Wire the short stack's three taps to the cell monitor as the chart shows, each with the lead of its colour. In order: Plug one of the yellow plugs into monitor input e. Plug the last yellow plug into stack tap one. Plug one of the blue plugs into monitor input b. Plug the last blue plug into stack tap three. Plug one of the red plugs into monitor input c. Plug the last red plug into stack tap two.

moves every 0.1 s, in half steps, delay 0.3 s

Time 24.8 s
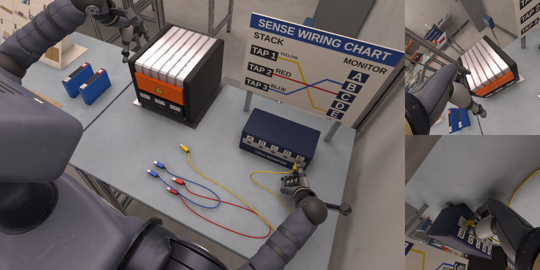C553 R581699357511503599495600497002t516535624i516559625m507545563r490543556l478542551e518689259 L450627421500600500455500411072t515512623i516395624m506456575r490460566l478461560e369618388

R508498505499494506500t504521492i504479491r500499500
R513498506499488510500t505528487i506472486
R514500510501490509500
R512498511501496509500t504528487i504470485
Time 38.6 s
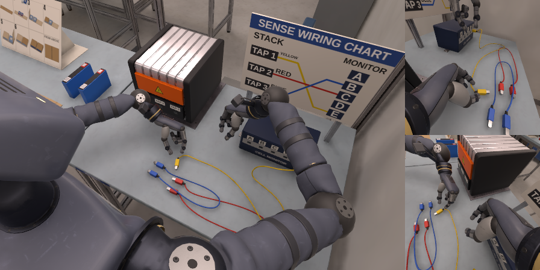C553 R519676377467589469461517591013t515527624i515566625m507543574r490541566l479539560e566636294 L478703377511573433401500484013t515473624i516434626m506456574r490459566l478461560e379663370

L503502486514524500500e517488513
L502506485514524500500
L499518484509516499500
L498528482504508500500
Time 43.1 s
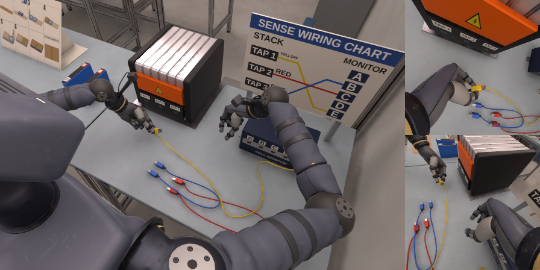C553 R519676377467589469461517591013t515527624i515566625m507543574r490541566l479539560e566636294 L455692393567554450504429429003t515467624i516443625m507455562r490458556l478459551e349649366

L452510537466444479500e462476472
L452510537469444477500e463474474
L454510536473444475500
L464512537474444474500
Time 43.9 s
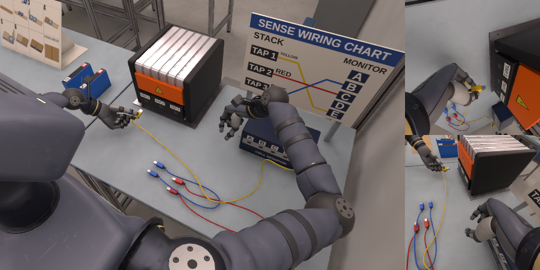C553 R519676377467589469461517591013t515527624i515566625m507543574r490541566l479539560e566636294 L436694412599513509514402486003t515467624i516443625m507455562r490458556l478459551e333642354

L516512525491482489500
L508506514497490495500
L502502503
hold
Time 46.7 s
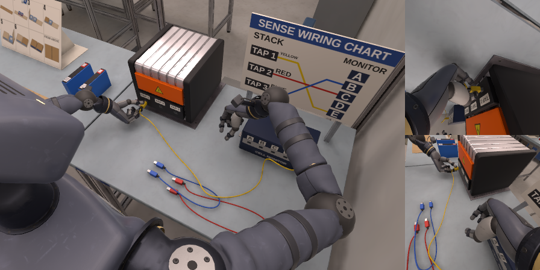C553 R519676377467589469461517591013t515527624i515566625m507543574r490541566l479539560e566636294 L440699428585509551499402519002t513467623i516443625m507455562r490457556l478458551e342651357

L489502505503470512500e582584431
L494500506503478508500e569558452
L494502506502488503500t503487496i503516494
L494500506
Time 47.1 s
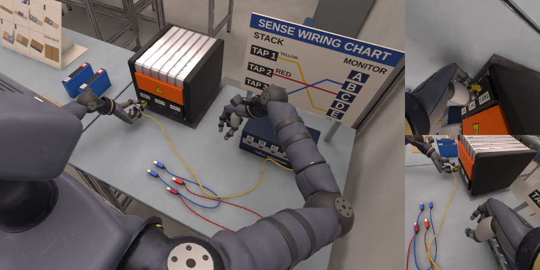C553 R519676377467589469461517591013t515527624i515566625m507543574r490541566l479539560e566636294 L441699429580510560500401517002t514466624i516442626m507455562r490457556l478458551e354673342

L495500503
hold
L498500504
L497500507497502499500t504480493i504523490m500500501r500500501e505502504
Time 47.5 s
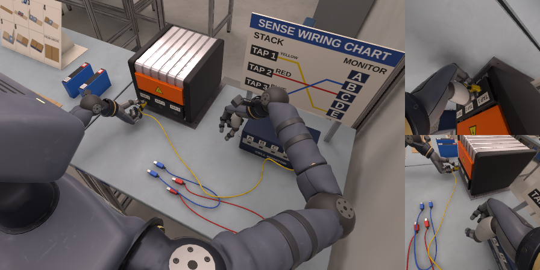C553 R519676377467589469461517591013t515527624i515566625m507543574r490541566l479539560e566635294 L440699429573512567502401516002t513466624i516442626m507455562r490457556l478458551e363681336

L496500509493508497500t505472488i506531485e512502509
L498498513491510494500t506471487i506531484e518504510
R501500502 L501498516493506493500e522506510
L504498518494500494500i506531484r500500499e526508508
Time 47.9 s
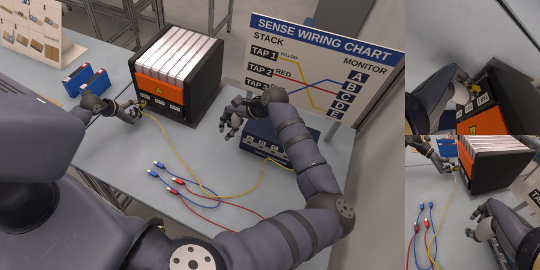C553 R519676377467589469461517591013t515527624i515566625m507543574r490541566l479539560e566636294 L440699429573512567502401516002t513466624i516443626m507455562r490457556l478458551e363681336

L507496519495498496500e527506509
L509496523497498495500e525504510
L509498523497498495500
L509496523
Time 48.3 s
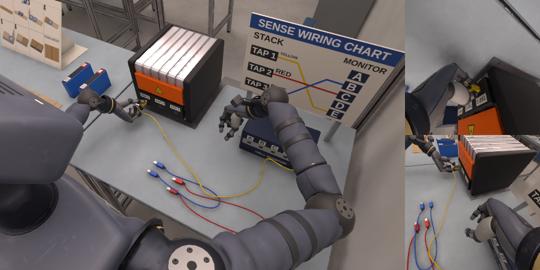C553 R519676377467589469461517591013t515527624i515566625m507543574r490541566l479539560e566636294 L440699430578513562499402522001t511465623i516443626m507455563r490457556l478458551e367682337

L507496519499498498500
L508496516
hold
L506496517502498499500
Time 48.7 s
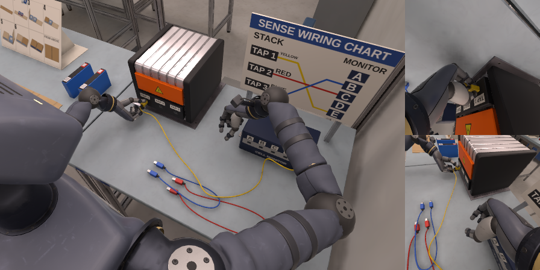C553 R519675377467589469461517591013t515527624i515566625m507543574r490541566l479539560e566635294 L441699431578513561496403526000t510464623i516443626m507454564r490457556l478458551e370683338

hold
hold
R485508498499508503500 L503496512t508474490i506530485
R466516491500520507500 L501496506t508477491i505528487
R452522483502528511500 L500496504t507484495i504520492m500501501r500501502l500501501
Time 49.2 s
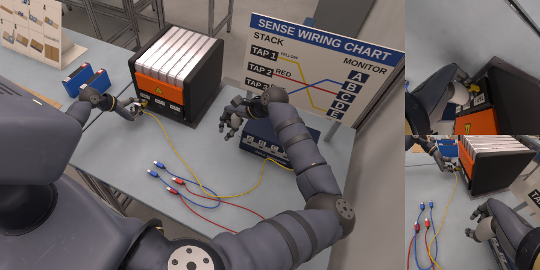C553 R519675377467589469461517591013t515527624i515566625m507543574r490541566l479539560e566635294 L441699431578514562496404527000t510464623i516443626m507454564r490457556l478458551e371683338

R440526476503534512500e511518458 L499496503t506497499i501503497m500501503r500502507l501502505
R426530468505542516500 L499496503t504508501i497492499m500501508r500502506
R414532464508548516500 L498498504t503510501i490489499m500499508
R407534461509548518500 Lt503510502i494491500m500500508r500500502l500500502
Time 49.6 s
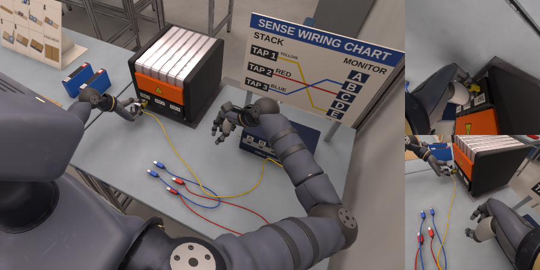C553 R511679374458587476476514596013t515527624i515566625m507543574r490541566l479539560e567638289 L441699431578513562496404526000t512464623i523443626m507455564r490458557l478458551e370683337

R404534459511548517500 Lt503510502i497495500m499500505r500500502l500500502
R406538462512548516500 Lt503508501i499499500m499500505r500500502
R416540470514546515500 L498498501t503508501i500501500m500501501r500500502l500500502
R433548483512538511500 L485498491t503507501r500500502
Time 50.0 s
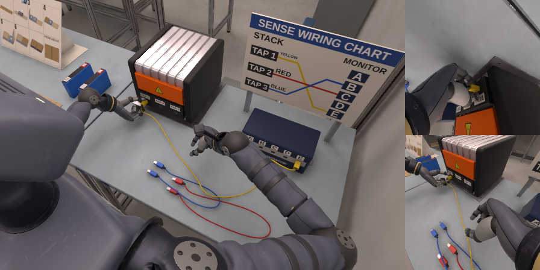C553 R491686367443582499509508599013t515527624i515566625m507543574r490541566l479539560e567646280 L441699431577513562495404526011t514470624i515433625m507456573r490459562l478460556e370683337

R452556495509530506500 L469498477503500501500r500500502
R469554500505520504500 L464486468512506509500t500499500m500500499
R483544503504512502500 L464470466525512517500t498496500l501501501
R495526503 L470456467535520523500t498495500
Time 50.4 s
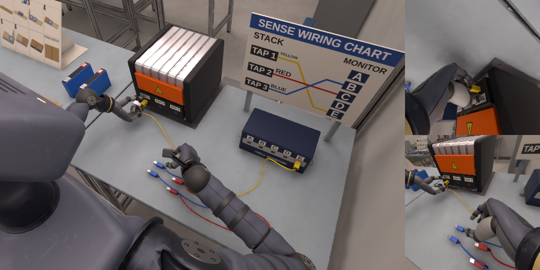C553 R474695362438575524538501593013t515527624i515566625m507543574r490541566l479539560e553668271 L438698429577513562496403526018t516478625i515433625m506457575r490459565l478460558e369683336

L476450468541524524500
R500500500 L477448467535526523500
L477452463526526519500
L478460464516522514500
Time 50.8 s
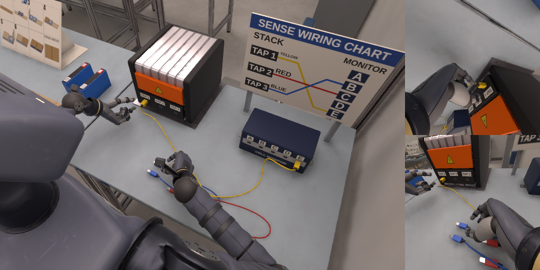C553 R470703362439573531545500589013t515527624i515566625m507543574r490541566l479539560e544676267 L431691422582511556511401504014t515474625i515433625m506457574r490460566l479461559e359681329

L483470468506516510500e457470496
L491482482503508505500
L497494495501502502500
hold
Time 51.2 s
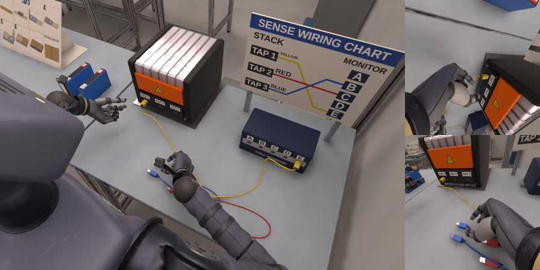C553 R470703362439573531545500589013t515527624i515566625m507543574r490541566l479539560e544676267 L426681413589514543523404484013t515473625i515433625m506457574r490460566l479461560e347675326

hold
R490510506500502500500
R480520510500504500500
R476526510500504500500
R476528510500504500500
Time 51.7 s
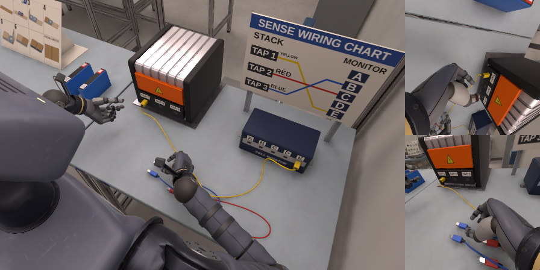C553 R470703362439573530545500589013t515527624i515566625m507543574r490541566l479539560e544676267 L426680412590515541524404483013t515473625i515433625m506457574r490460566l479461560e344672326

R484526508
R494520501
R500510500
hold
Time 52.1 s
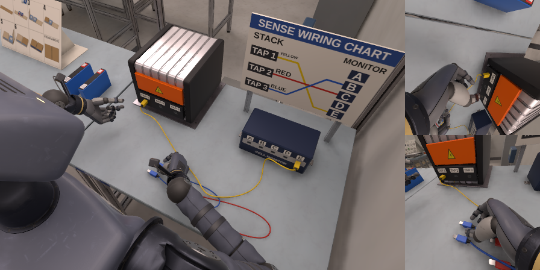C553 R466708365440573532547500588013t515527624i515566625m507543574r490541566l479539560e538680268 L426680412590515541524404483013t515473625i515433625m506457574r490460566l479461560e344672326

R500500500
Rt500504500i500496500
Rt500505500i500495500
Ri500495500
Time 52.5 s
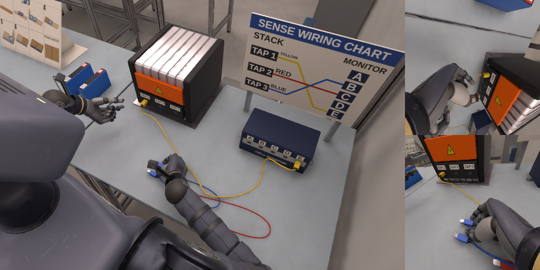C553 R465711365440573532548500588013t515527624i515566625m507543574r490541566l479539560e536681268 L426680412590515541524404483013t515473625i515433625m506457574r490460566l479461560e344672326

Rt499504500i500495500
Rt500504500i501495500
Rt500504500i501495500
Rt499500500i500499500
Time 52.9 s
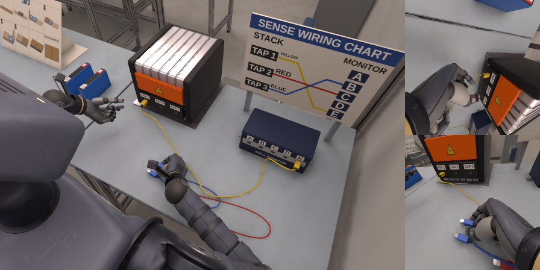C553 R465711365440573532548500588007t516531624i515562626m507543574r490541566l479539560e536681268 L426680412590515541524404483013t515473625i515433625m506457574r490460566l479461560e344672326

Rt500505498i501494498r500500499l500500499
Rt501511497i502489496m500500497r500500497l500500498
Rt501515495i502485494l501500497
Rt501510497i501491497m500500497r500500497
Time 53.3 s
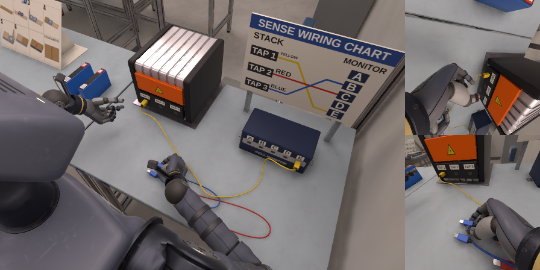C553 R465711365440573532548500588004t515533625i516559626m507543574r490541566l479539560e536681268 L426680412590515541524404483013t515473625i515433625m506457574r490460566l479461560e344672326

Rt500506498i500495498m500500497r500500497l501501497
Rm500500497
Rm500500497r499500497l500500498
Ri501494498m500500497r499500497l500500498
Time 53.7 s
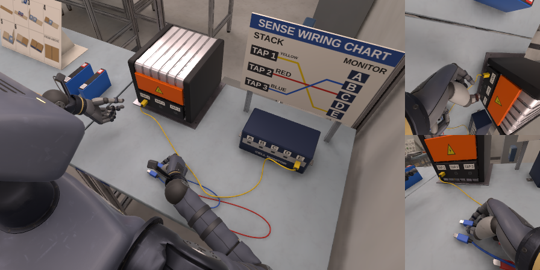C553 R465711365440573532548500588002t515534624i516558625m507544571r491541563l479539557e536681268 L426680412590515541524404483013t515473625i515433625m506457574r490460566l479461560e344672326

R500496500500502500500
R500480500498506501500
R502462499495510503500m500501498r500501499l500501499e497500511
R509448499491518508500e497500514
R522442498485528514500e492502510
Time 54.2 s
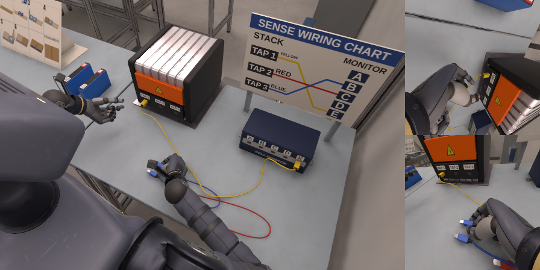C553 R465710365440573533549500587003t515534624i516558625m507544567r490540559l479540554e536681268 L426680412590515541524404483013t515473625i515433625m506457574r490460566l479461560e344672326

R548458494479536523500t501506498i501493498r500501499e500500496
R573480492475540532500t501508498i501492498l500501499
R586494491476542536500t501509497i501491497m500500499r500501498 L502500499
R588498490478544540500t501508498i501492498m500500498l500501499
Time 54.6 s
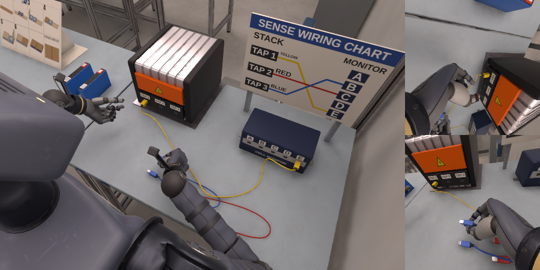C553 R467700365441572536560510580003t515534624i516558625m507545565r490541558l478541553e535682270 L426680412590515541524404483013t515473625i515433625m506457574r490460566l479461560e344672326

R588500490480546540500t501506498i501494498r500501499
R587500488483546541500e518490456
R585500489487546543500t501508498i501492497e516490454
R585500489491546543500t501510498i501491497e508492453
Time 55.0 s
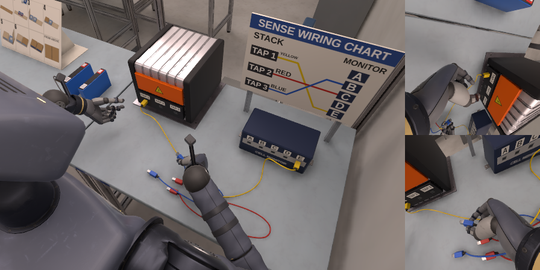C553 R485697364435562544574541553003t515534624i516558625m507545564r490542557l478542552e537681263 L426680412590515541524404483013t515473625i515433625m506457574r490460566l479461560e344672326

R584500488494548544500t502511497i502490497e502494450
R581500487497548544500t502512496i502488496l500500499
R581500487499548543500t501513495i502487495r500501499
R580500488503548543500t501513496i502486495
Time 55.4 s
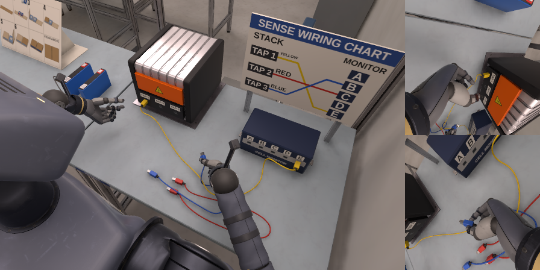C553 R506696362437543564567572518003t516534624i516558625m507545563r490543557l478542552e540679253 L426680412590515541524404483013t515473625i515433625m506457574r490460566l479461560e344672326

R578502489506548543500
R576502490507548542500
R573502497511548540500
R569506504512546538500
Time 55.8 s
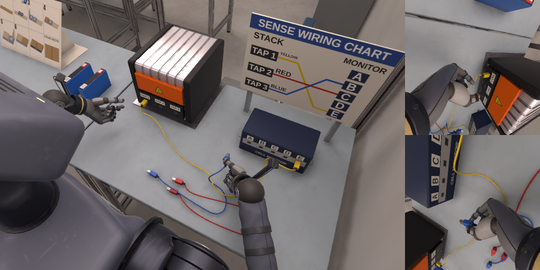C553 R525695360453524585542591498002t516534624i516558625m507545563r490543556l478542551e538679242 L426680412590515541524404483013t515473625i515433625m506457574r490460566l479461560e344672326

R553512521509538534500
R538516538508528528500e452532544
R524516539507520522500e455528549
R515514531504514514500t501512496i502488496
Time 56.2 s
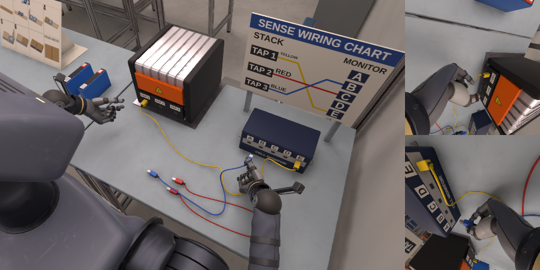C553 R542696360481506598511599496002t516534624i516558625m507545563r490543556l478542551e530682238 L426680412590515541524404483013t515473625i515433625m506457574r490460566l479461560e344672326

R509506518503508508500t501510497i502490496
Rt500506498i501494498
R500500500t500505498r500499501l501500501
Rm500500501
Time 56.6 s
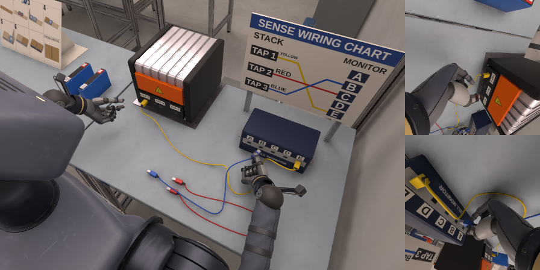C553 R547699368494500600495600500003t516534624i516558625m507545563r490543556l478542551e522687247 L426680412590515541524404483013t515473625i515433625m506457574r490460566l479461560e344672326

Rt500505499l501499502
R502500503502500499500m500500502r500500501
R506500506503500498500
R506500510505500497500
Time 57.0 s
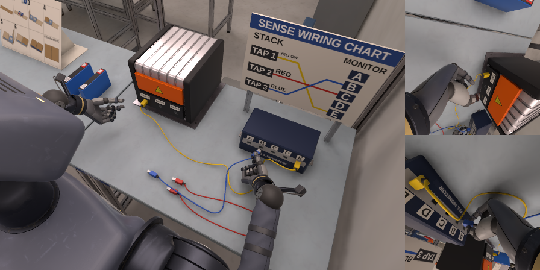C553 R547699368495500600495600500003t516533624i516558625m507545564r490543557l478542551e522687248 L426680412590515541524404483013t515473625i515433625m506457574r490460566l479461560e344672326

R506502510
R505502508
R503500508
R500500507
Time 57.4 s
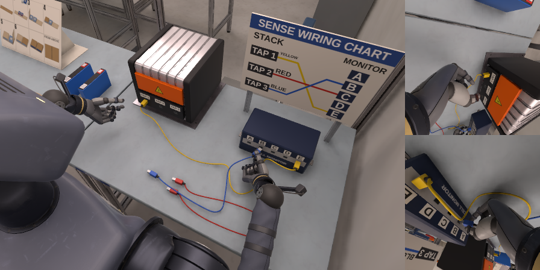C553 R548699370495497600496600503004t515533624i516558625m507545565r490543558l479541553e522687248 L426680412590515541524404483013t515473625i515433625m506457574r490460566l479461560e344672326

R498500504
R499498503500496500500
R502498503499492503500
R507500503499484506500
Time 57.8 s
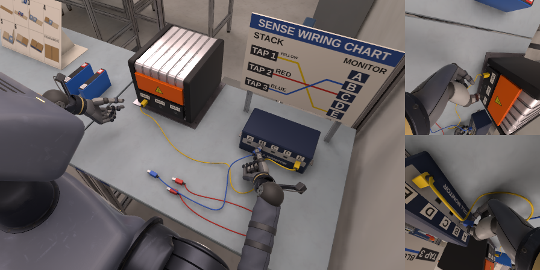C553 R549699371495497600496600503004t515533624i516558625m507545565r490543558l479541553e522687250 L426680412590515541524404483013t515473625i515433625m506457574r490460566l479461560e344672326

R511500503500482507500
R513500502498492508500t502508498i501493498
R511498503496506509500t502509497i501492497m499500499r499500499l500501499
R508496502495516508500t503510497i501490497
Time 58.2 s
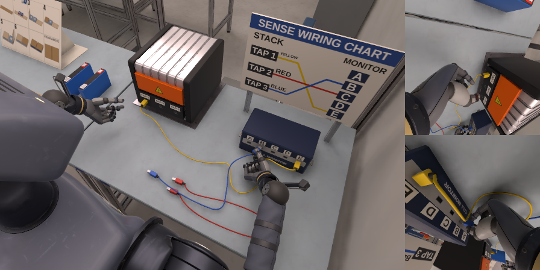C553 R549699372486497599493600502004t515533624i516558625m507545565r490543558l479541553e526686251 L426680412590515541524404483013t515473625i515433625m506457574r490460566l479461560e344672326

R507496503495522503500t504511496i502488496m500500498
R505498504494524499500t504512496i502487495r500500499l500500499e461516513
R503498505495524496500i502486495e443522521
R503498505496522493500e435522528
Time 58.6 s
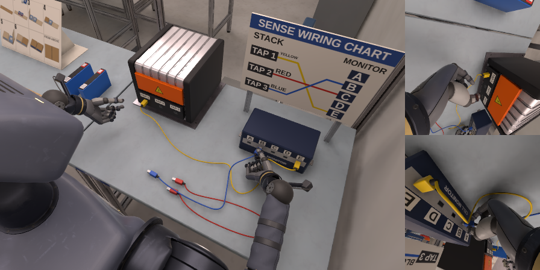C553 R550699372492500600488599499002t514535624i516559625m506545564r490543557l478542552e527686252 L426680412590515541524404483013t515473625i515433625m506457574r490460566l479461560e344672326

R503498505495520492500r500501499
R503498505496514493500t504512496
hold
Rt501512496
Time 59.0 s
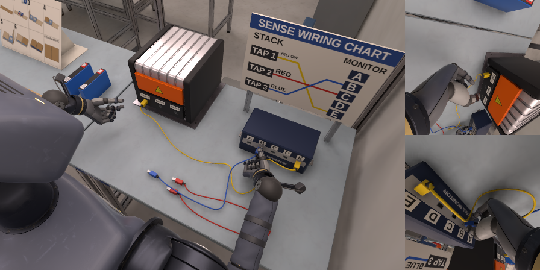C553 R551699372508503600491600497002t514535623i516558625m507545563r490543556l478541551e516690256 L426680412590515541524404483013t515473625i515433625m506457574r490460566l479461560e344672326

hold
R504498502501500502500t502516495i503483494
R508498505500494504500t504525490i505474488r500500501
R511498507500488507500t504528488i506471486
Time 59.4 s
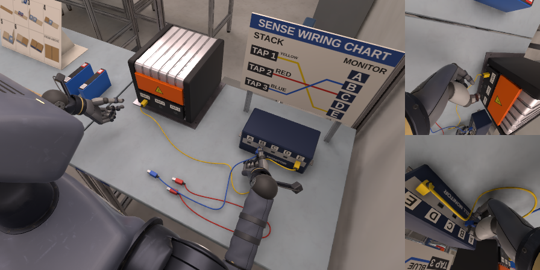C553 R551699372512505599493600496002t514535623i516558625m507545563r490543556l478541551e513690257 L426680412590515541524404483013t515473625i515433625m506457574r490460566l479461560e344672326

R514498510501490509500
R511498514501496509500t505528488i506471485r500500499
R510496520503500508500
R509496522501502506500i506470485
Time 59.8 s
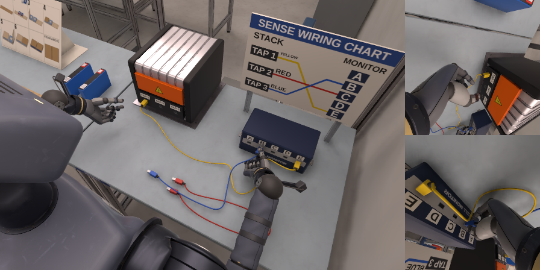C553 R552699372506505600489599495001t513536623i516558625m507545563r490543557l478542551e516690257 L426680411590515541524404483013t515473625i515433625m506457574r490460566l479461560e344672326

R509496522501502506500
R507496519
R507496519502502503500
hold
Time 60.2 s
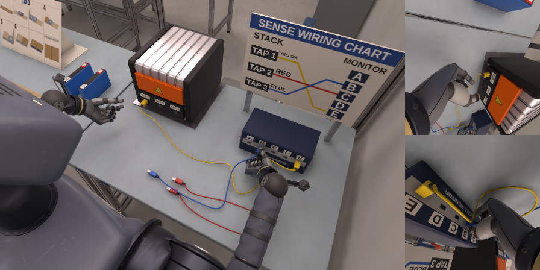C553 R553699374505506600483598495000t512536623i516558625m507545563r490543556l478541551e518689259 L426680411590515541524404483013t515473625i515433625m506457574r490460566l479461560e344672326

R508496521
hold
hold
R504496514t507523491i505474488
R502496511t506521492i504476490
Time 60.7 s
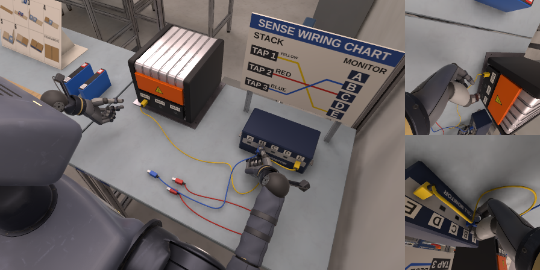C553 R553699374505506600480598495000t511537623i516558625m507545563r490543556l478541551e518689260 L426679411590515541524404483013t515473625i515433625m506457574r490460566l479461560e344672326

R500496507t505514495i503483493m500500502r500499502l500499501
R499496506t504501499i500497498m499499507r500499504l501498506
R501496506t502492501i498507500r500497507l501498505
Rt503490501i499508500m499499508r500498508
Rt502490501i498508500m500500505l500500502
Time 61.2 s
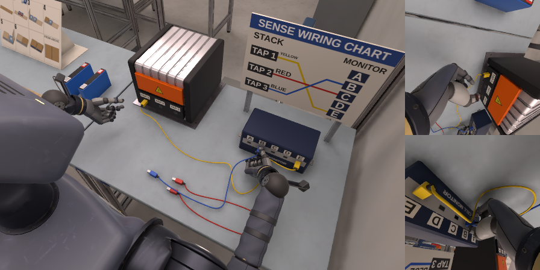C553 R552699374505505600480598496000t513536623i517559626m507545563r490543556l478541551e518689260 L426680412590515541524404483013t515473625i515433625m506457574r490460566l479461560e344672326

Rt501495501i499505500m500499503r500500504l500500502
R500500500t501496501i500501500m500500502r500500503
R501500497t501500501i500498500r500500502l501500503
R500500477t501504499i501496499m500501500r500500499l501500502
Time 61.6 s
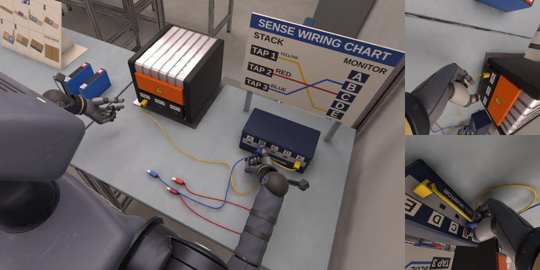C553 R552698374505505600480598496011t515529624i515566625m506543572r490540564l479539556e518689260 L426680412590515541524404483013t515473625i515433625m506457574r490460566l479461560e344672326

R498496454498498497500t501510498i501492498m500500497r500500497l501500499e482504467
R495480447497492480500t501515496i502487496e481502462
R490462450497484464500t499498501i499501501m500500501r500500501l500500501e501496457
R484452458495474454500t499498501i499503501m500500502r500500501l500500501
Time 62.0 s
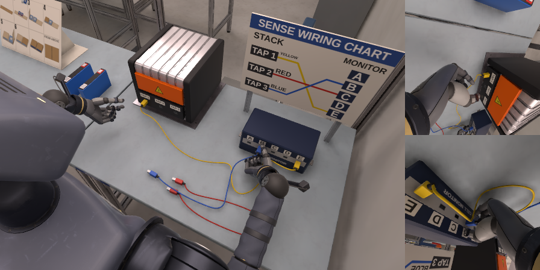C553 R552698372505505600480598496013t515527624i515566625m506543574r490540567l479539559e517689258 L426680412590515541524404483013t515473625i515433625m506457574r490460566l479461560e344672326

R472452466492464449500t499491502i498507502r500500502l500500502
R455468476489456452500t500495501i499503501m500500501
R437484485486450459500
R426494492486446462500
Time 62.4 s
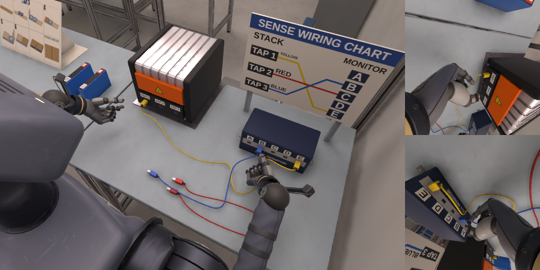C553 R550691361495508600505600492005t515533623i516562625m506543573r490540566l479539559e518689248 L426680412590515541524404483013t515473625i515433625m506457574r490460566l479461560e344672326

R421500495485444465500
R418502497486444466500
R416500498488446462500
R416500498490446461500e538484535
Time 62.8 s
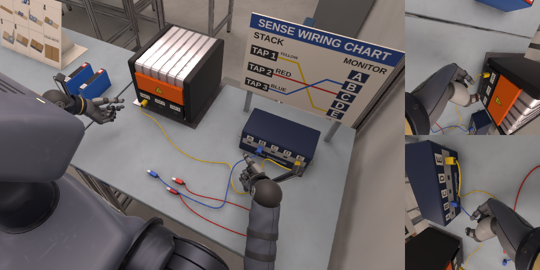C553 R536687357464524590541591492011t515528624i515565626m506543574r490540566l479539560e528684243 L426680412590515541524404483013t515473625i515433625m506457574r490460566l479461560e344672326

R415500496490448461500
R414500497492448460500
R410500499495448461500
R407500499496450460500
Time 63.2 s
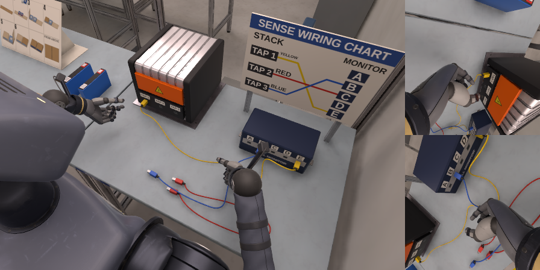C553 R516688356441545567565575507011t515528624i515565626m506543574r490540566l479539560e537681249 L426680412590515541524404483013t515473625i515433625m506457574r490460566l479461560e344672326

R405500495500452458500
R404502494501452457500
R402502495503452456500e479500579
R404506496506454456500e475498577
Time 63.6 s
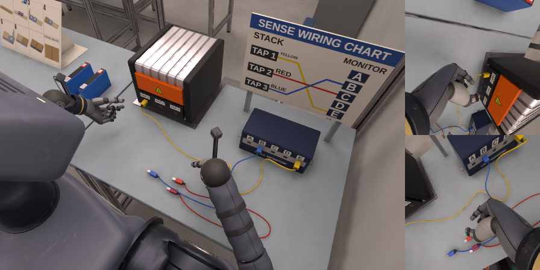C553 R496689354438567540578553532011t515528624i515565626m506543574r490540566l479539560e539680262 L426680412590515541524404483013t515473625i515433625m506457574r490460566l479461560e344672326

R409516498510456459500e470498566
R427532500511462465500e477498543
R451544505510470470500e487498525
R471546506508478479500
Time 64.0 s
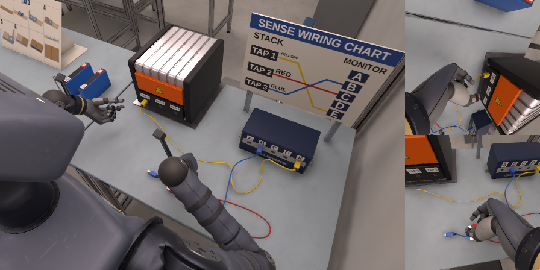C553 R476691352453586522575525561011t515528624i515565626m506543574r490540566l479539560e534680279 L426680412590515541524404483013t515473625i515433625m506457574r490460566l479461560e344672326

R483538506508484486500
R492522505505492492500
hold
hold
